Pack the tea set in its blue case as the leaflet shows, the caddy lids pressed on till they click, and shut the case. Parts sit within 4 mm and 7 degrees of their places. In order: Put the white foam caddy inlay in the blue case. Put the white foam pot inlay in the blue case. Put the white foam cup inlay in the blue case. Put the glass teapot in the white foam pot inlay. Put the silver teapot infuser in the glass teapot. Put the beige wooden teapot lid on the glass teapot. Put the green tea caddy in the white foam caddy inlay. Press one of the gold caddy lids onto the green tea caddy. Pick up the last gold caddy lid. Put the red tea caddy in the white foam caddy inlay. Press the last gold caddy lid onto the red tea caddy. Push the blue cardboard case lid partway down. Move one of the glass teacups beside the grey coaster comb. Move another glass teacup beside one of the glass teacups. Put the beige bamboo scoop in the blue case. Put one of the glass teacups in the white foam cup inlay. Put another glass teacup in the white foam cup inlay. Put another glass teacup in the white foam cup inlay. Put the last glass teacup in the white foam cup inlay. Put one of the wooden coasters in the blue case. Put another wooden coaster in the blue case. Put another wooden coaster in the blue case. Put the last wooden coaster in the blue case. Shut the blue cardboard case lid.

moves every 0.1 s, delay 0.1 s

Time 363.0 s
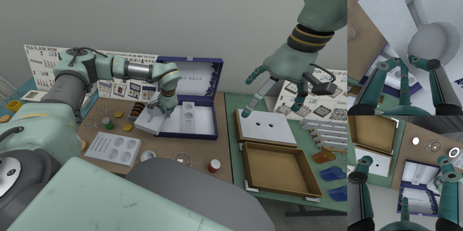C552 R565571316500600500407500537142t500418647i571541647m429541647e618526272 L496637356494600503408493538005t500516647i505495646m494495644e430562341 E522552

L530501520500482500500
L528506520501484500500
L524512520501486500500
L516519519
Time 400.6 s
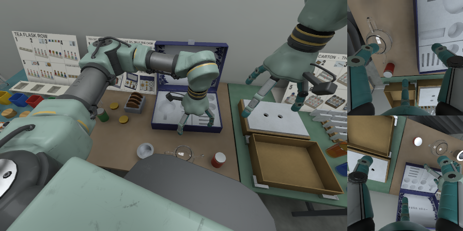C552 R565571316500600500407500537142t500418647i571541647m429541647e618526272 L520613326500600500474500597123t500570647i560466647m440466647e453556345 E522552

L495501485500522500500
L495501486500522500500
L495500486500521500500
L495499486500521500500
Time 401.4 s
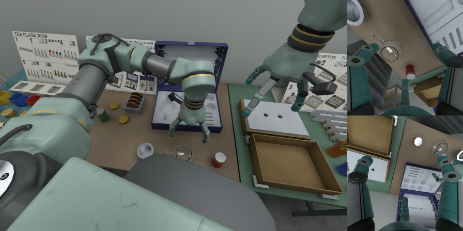C552 R565571316500600500407500537142t500418647i571541647m429541647e618526272 L517614317500600500525500597123t500570647i560466647m440466647e453554345 E522552

L495500486500521500500
L495500486500521500500
L495502486500521500500
L495505486500522500500
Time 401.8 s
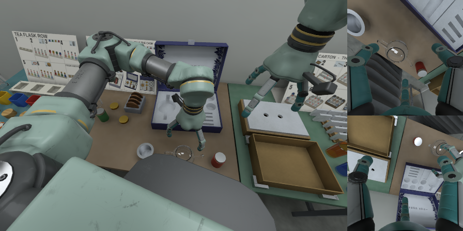C552 R565571316500600500407500537142t500418647i571541647m429541647e618526272 L515614313499600500548500588123t500570647i560466647m440466647e454552345 E522552

L495508486500522500500
L495511487500522500500
L496512487500521500500
L495514488500521500500
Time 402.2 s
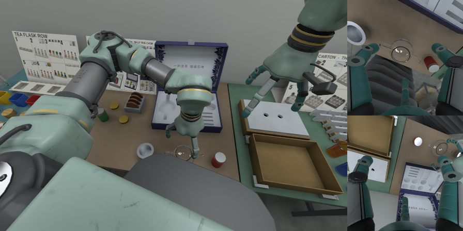C552 R565571316500600500407500537142t500418647i571541647m429541647e618526272 L514617309500600500569500572123t500570647i560466647m440466647e455552345 E522552

L496514488500521500500
L496513489500520500500
L497510490500518500500
L497508492500514500500
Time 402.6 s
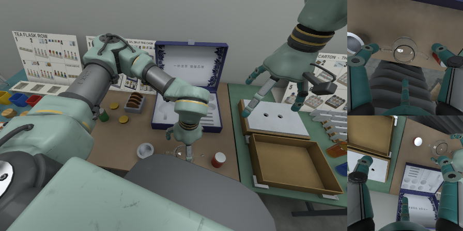C552 R565571316500600500407500537142t500418647i571541647m429541647e618526272 L513622305499600500585500553123t500570647i560466647m440466647e457554345 E522552

L498505493500510500500
L498503495500506500500
hold
hold
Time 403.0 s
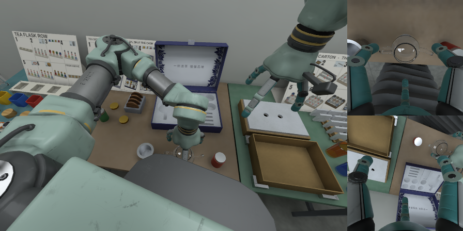C552 R565571316500600500407500537142t500418647i571541647m429541647e618526272 L512625303499600500591500541123t500570647i560466647m440466647e458554345 E522552

hold
L500506499
L500514499
L500524499
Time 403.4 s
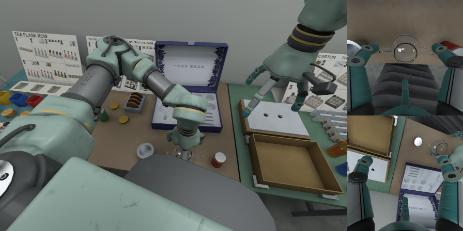C552 R565571316500600500407500537142t500418647i571541647m429541647e618526272 L512626303499600500591500541123t500570647i560466647m440466647e458555345 E522552

L499530498
L500531498500500499500
L500528498
L500522499
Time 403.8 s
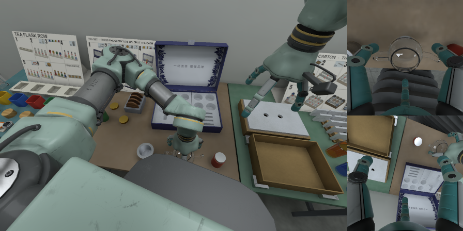C552 R565571316500600500407500537142t500418647i571541647m429541647e618526272 L512636302500600500591500541123t500570647i560466647m440466647e459562344 E522552

L499516499
L500509500
hold
hold
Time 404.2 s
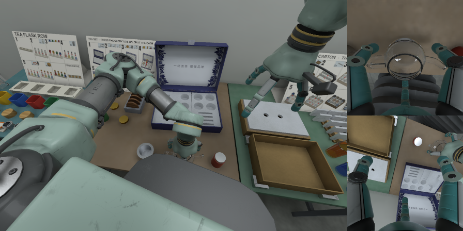C552 R565571316500600500407500537142t500418647i571541647m429541647e618526272 L512641302500600500591500541123t500570647i560466647m440466647e458566344 E522552

L499499499
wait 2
Lt500494500i496502500m504502500
hold
Li496502500m504502500
Lt500498500i496502500m504502500
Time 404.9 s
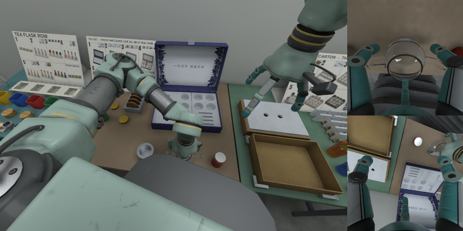C552 R565571316500600500407500537142t500418647i571541647m429541647e618526272 L512641302500600500591500541117t500566647i557467647m442467647e458567344 E522552

Li496502500m504502500
Lt500498500i496502500m504502500
Lt500497500i496502500m504502500
Lt500497500i496503500m504502500
Lt500497500i496503500m504502500
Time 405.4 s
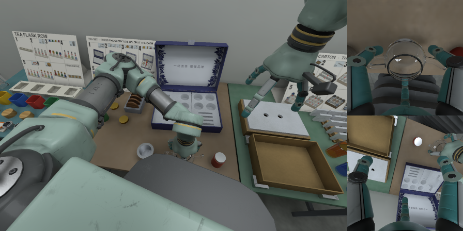C552 R565571316500600500407500537142t500418647i571541647m429541647e618526272 L512641302500600500591500541105t500562647i551470647m448470647e458567344 E522552

Lt500497500i496503500m504502500
Lt500496500i496502500m504503500
Lt500496500i496502500m504503500
Lt500496500i496502500m504503500
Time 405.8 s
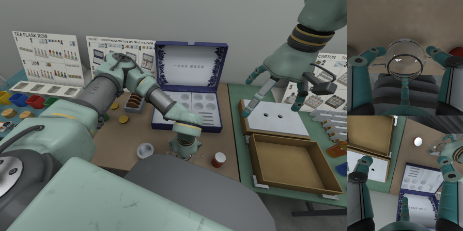C552 R565571316500600500407500537142t500418647i571541647m429541647e618526272 L512641302500600500591500541095t500558647i547473647m453473647e458567344 E522552

Lt500496500i499500500m504502500
Lt500497500m500499500
Lt500497500m500499500
Lt500496500
Lt500501500
Lt500496500i493504500m507504500
Lt500491499i486508498m514509498
Lt500486498i481511497m519511497
hold
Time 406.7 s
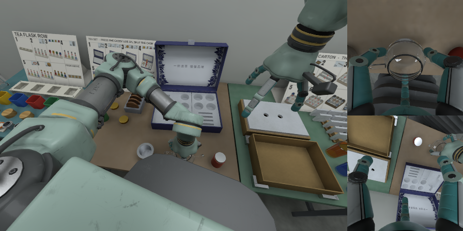C552 R565571316500600500407500537142t500418647i571541647m429541647e618526272 L512641302500600500591500541087t500552647i545474646m455475646e458567344 E522552

Lt500487499
hold
L500498499
L500490499
L500479499500499500500
L499465500
L498457502500497500500
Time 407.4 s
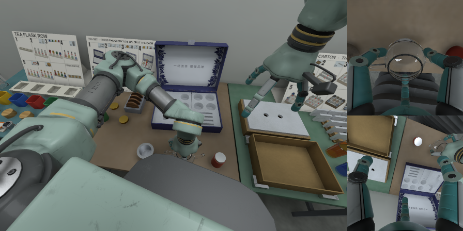C552 R565571316500600500407500537142t500418647i571541647m429541647e618526272 L512638302500600500591500541087t500551647i544474646m456475646e458565344 E522552

L495459509500492500500
L493466517500486500500
L490475524499481500500
L489481527499479500500
